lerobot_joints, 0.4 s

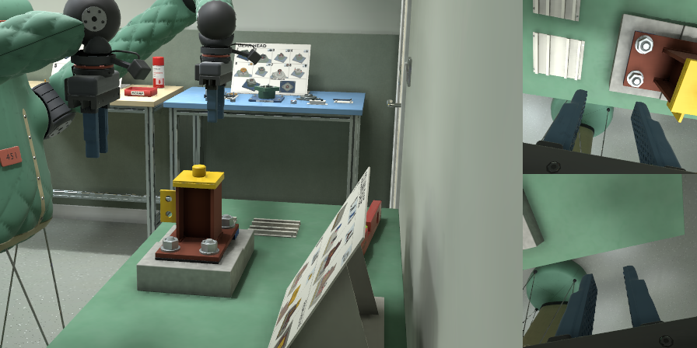R joints 125 71 -99 103 -73 111 26, 658 -520 334, 0 0 -100, 14 -99 0, 28. L joints 132 25 -111 103 -53 81 73, 677 -14 309, 0 -1 -100, 9 -100 1, 46. Torso joints 552. Camera 1267 -1611 602, -28 93 -24, 96 29 2
{"right_j1.pos": 125.2, "right_j2.pos": 71.2, "right_j3.pos": -98.7, "right_j4.pos": 102.7, "right_j5.pos": -73.3, "right_j6.pos": 111.2, "right_j7.pos": 25.5, "right_grip.pos": 25, "left_j1.pos": 132.3, "left_j2.pos": 25.4, "left_j3.pos": -111.3, "left_j4.pos": 103.3, "left_j5.pos": -53.3, "left_j6.pos": 81.1, "left_j7.pos": 73.1, "left_grip.pos": 41, "t1.pos": 551.9}

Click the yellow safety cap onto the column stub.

{"right_j1.pos": 125.2, "right_j2.pos": 71.3, "right_j3.pos": -98.7, "right_j4.pos": 102.7, "right_j5.pos": -73.4, "right_j6.pos": 111.1, "right_j7.pos": 25.4, "right_grip.pos": 25, "left_j1.pos": 133.5, "left_j2.pos": 34.9, "left_j3.pos": -111.8, "left_j4.pos": 108.8, "left_j5.pos": -55.5, "left_j6.pos": 84.4, "left_j7.pos": 64.6, "left_grip.pos": 41, "t1.pos": 552.4}
